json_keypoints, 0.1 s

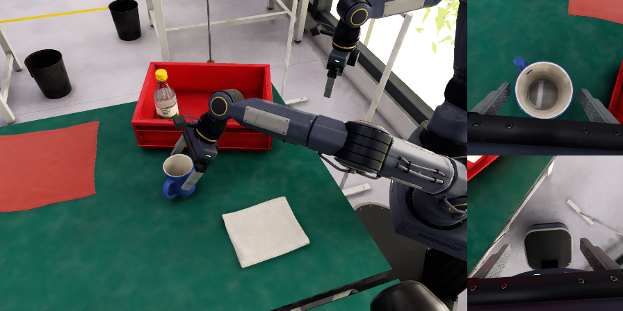R 445 -3 152, 0 0 -100, 0 -100 0, 110. L 709 444 77, 39 42 -82, 73 -68 0, 110. Camera 323 910 791, 30 -60 -75, -89 -46 1
{"right": {"points": [445.5, -3.2, 272.3, 445.3, 61.6, 152.1, 445.2, -68.4, 152.4]}, "left": {"points": [662.1, 394.0, 174.9, 756.0, 400.1, 76.3, 661.6, 488.8, 76.9]}}

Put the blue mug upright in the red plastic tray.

{"right": {"points": [445.4, -3.3, 272.2, 445.3, 61.6, 152.2, 445.2, -68.4, 152.3]}, "left": {"points": [664.0, 396.5, 169.8, 757.1, 404.2, 71.7, 665.6, 490.1, 72.0]}}
